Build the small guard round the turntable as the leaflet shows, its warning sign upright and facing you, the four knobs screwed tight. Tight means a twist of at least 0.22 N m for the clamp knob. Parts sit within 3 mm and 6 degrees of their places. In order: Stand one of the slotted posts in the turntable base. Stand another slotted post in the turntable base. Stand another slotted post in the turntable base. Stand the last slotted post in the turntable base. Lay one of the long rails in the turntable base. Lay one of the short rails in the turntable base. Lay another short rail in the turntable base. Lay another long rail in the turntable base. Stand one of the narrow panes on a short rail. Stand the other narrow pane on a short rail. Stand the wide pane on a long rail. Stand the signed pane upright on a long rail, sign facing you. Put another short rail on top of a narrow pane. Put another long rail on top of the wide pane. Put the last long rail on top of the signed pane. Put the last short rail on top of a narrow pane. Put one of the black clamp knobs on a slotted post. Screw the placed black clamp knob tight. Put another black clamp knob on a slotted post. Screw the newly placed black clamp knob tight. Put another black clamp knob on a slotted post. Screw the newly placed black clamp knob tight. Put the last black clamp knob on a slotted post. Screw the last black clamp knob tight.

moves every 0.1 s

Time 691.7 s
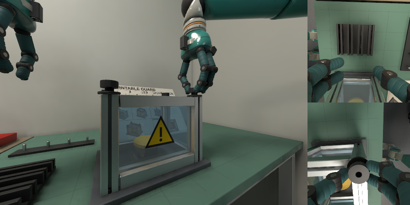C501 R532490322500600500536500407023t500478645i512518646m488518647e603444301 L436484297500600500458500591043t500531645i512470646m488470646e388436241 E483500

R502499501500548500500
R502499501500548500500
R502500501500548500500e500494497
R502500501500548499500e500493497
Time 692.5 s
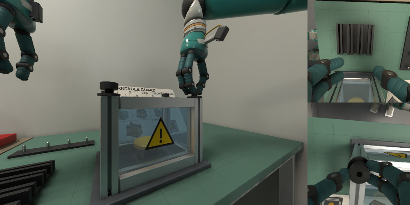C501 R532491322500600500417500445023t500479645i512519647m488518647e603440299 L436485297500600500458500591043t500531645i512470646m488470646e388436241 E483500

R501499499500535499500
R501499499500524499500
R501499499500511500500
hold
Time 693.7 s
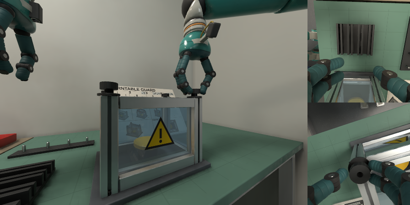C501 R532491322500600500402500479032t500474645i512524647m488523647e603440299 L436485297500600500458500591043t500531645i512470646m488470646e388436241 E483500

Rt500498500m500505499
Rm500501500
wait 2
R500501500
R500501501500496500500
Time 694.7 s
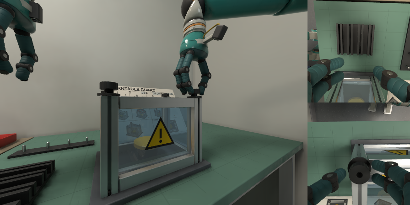C501 R532491322500600500417500445038t500472645i512527647m488527647e602441299 L436485297500600500458500591043t500531645i512470646m488470646e388436241 E483500

R500500500500449500500e500502500
R500500500500449500500e500503501
R501500500500449500500
R500498500500449500500
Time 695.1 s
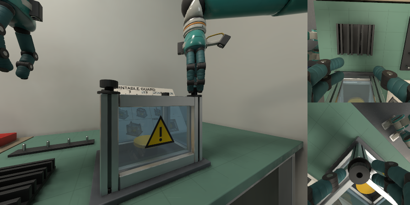C501 R532490322500600500478500402038t500472645i512527647m488527647e603442300 L436484297500600500458500591043t500531645i512470646m488470646e388435241 E483500

R500502500500449500500
R499500500500449500500
R500500500500449500500e500502501
R500500500500449500500
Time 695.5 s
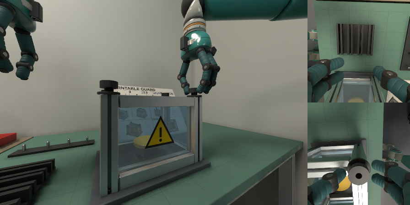C501 R532491322500600500553500415038t500472645i512527647m488527647e602444301 L436484297500600500458500591043t500531645i512470646m488470646e388436241 E483500

R500499500500449500500
R500500500500448500500
R500500500500449500500
R500500500500449500500e500503501
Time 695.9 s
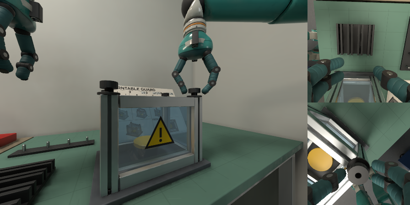C501 R532490322500600500597500476038t500472645i512527647m488527647e602447302 L436484297500600500458500591043t500531645i512470646m488470646e388436241 E483500

R500500500500449500500e500502501
R500500500500449500500e500504502
R500500500500449500500e499504502
R500501500500449500500e499505502
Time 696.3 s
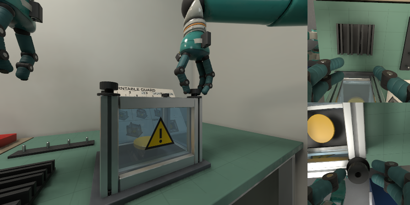C501 R532491322500600500586500551038t500472645i512527647m488527647e602449303 L437485297500600500458500591043t500531645i512470646m488470646e388436241 E483500

R501500500500449500500e500506502
R501499500500449500500e499504502
R500501500500449500500e499506503
R500500500500449500500e498505503
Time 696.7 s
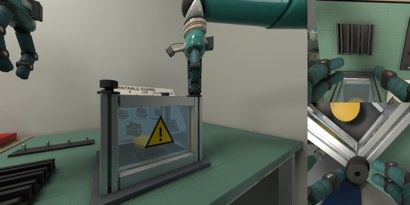C501 R532490322500600500527500596038t500472645i512527647m488527647e602450304 L436484297500600500458500591043t500531645i512470646m488470646e388436241 E483500

R500500500500448499500e498505503
R499501500500448500500e498505503
R500501500499449500500e499506503
R500499500500453500500e499503502
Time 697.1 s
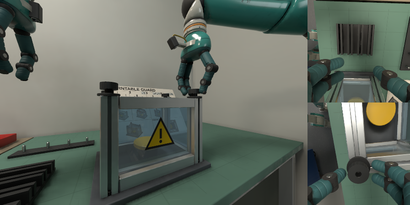C501 R532491322500600500451500587038t500472645i512527647m488527647e602453305 L436485297500600500458500591043t500531645i512470646m488470646e388436241 E483500

R500501500500463500500
R500500500500475500500
R500500500500488500500
hold
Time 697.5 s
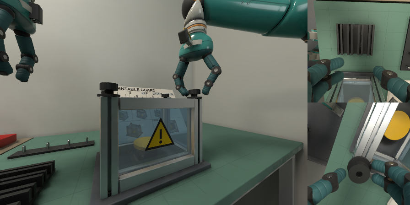C500 R529490321500600500421500562038t500472645i512527647m488527647e599454305 L434484297500600500458501591043t500531645i512470646m488470646e385435240 E483500

hold
Rt500505500i500494499m500494499
hold
Ri500494500m500494500
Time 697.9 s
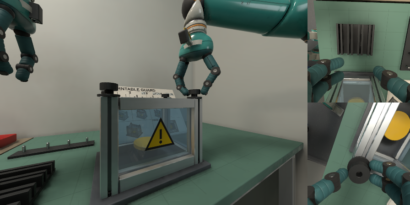C500 R529490321500600500421500562030t500476645i512523646m488523646e598454305 L434484297500600500458500591043t500531645i512470646m488470646e385435240 E483500

Rt500505500i500495500m500496500
Ri500496500m500496500
Rt500499500i500500499m500495500
Rt500501500i500499500m500499500
Rt500506498i500496499m500497499
R500500500500502500500t500510497i500493498m500496498
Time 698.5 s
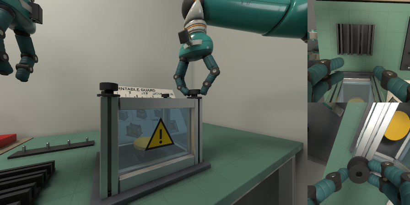C500 R529490321500600500421500562026t500477646i512521647m488520647e599454305 L434484297500600500458500591043t500531645i512470646m488470646e385435240 E483500

R500500500500508500500t500508498i500494499
R499500500500514500500t500508497i500494498m500495498
R499499500500521500500
R499499500500526500500
